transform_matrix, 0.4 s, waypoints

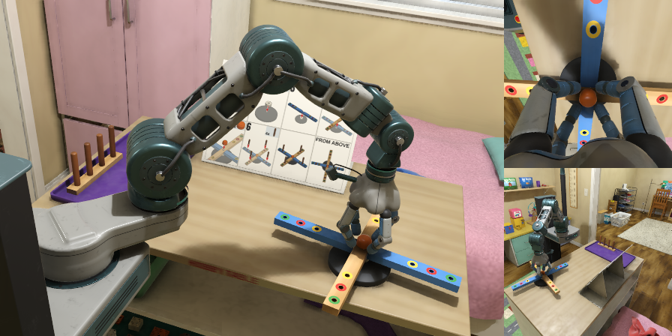R 410 -483 81, -1 0 -100, 64 -77 -1, 42, tips 0 -30 158, 31 0 158, 0 30 158, -31 0 158. Base. Camera -529 -485 773, 82 24 -51, 32 -95 7
matrix: 0.767 0.641 -0.007 0.410 0.641 -0.767 0.002 -0.483 -0.004 -0.006 -1.000 0.081; gripper: 0.042; thumb: 0.000 -0.030 0.158; index: 0.031 0.000 0.158; middle: 0.000 0.030 0.158; ring: -0.031 0.000 0.158
base: 0.000 0.000 0.000

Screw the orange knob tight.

matrix: -0.018 1.000 -0.008 0.409 1.000 0.018 0.004 -0.484 0.004 -0.008 -1.000 0.079; middle: 0.000 0.031 0.158
